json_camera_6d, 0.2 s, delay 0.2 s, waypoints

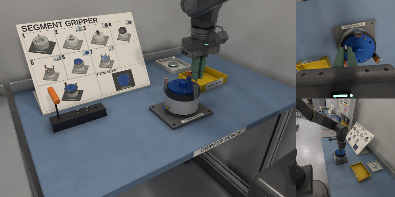R 154 -74 756, -1 86 51, -89 23 -40, 9. Base. Camera 459, 1 -86 -51
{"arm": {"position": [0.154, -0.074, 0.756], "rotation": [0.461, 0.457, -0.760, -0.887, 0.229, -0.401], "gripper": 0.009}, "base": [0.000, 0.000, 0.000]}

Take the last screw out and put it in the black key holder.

{"arm": {"position": [0.153, -0.087, 0.747], "rotation": [0.460, 0.456, -0.762, -0.888, 0.228, -0.399], "gripper": 0.000}, "base": [0.000, 0.000, 0.000]}
